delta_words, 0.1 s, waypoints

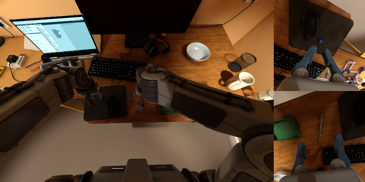R 33 437 151, 0 100 0, -100 0 -2, 72. L -193 435 146, 0 100 0, -99 0 -16, 15. Base. Camera 1312, 0 93 36, 100 0 0

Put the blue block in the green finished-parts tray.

L left 2 down 8 away 2 ccw 7 open 4
